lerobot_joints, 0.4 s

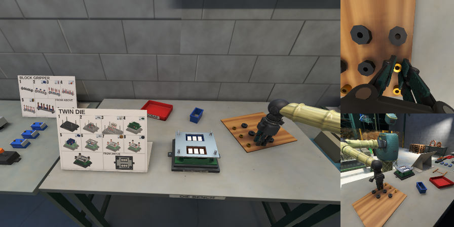R joints 106 72 60 102 -88 -75 -59, 684 -515 28, 0 0 -100, -100 5 0, 17. Torso joints 638. Base. Camera 137 -3 659, 79 -1 -62, -1 -100 0
{"j1.pos": 106.1, "j2.pos": 71.9, "j3.pos": 60.5, "j4.pos": 102.3, "j5.pos": -88.1, "j6.pos": -75.2, "j7.pos": -58.5, "grip.pos": 15, "t1.pos": 637.9, "forward.pos": 0.0, "left.pos": 0.0, "turn_left.pos": 0.0}

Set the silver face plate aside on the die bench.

{"j1.pos": 106.1, "j2.pos": 71.8, "j3.pos": 60.4, "j4.pos": 102.3, "j5.pos": -88.2, "j6.pos": -75.3, "j7.pos": -58.4, "grip.pos": 32, "t1.pos": 637.8, "forward.pos": 0.0, "left.pos": 0.0, "turn_left.pos": 0.0}
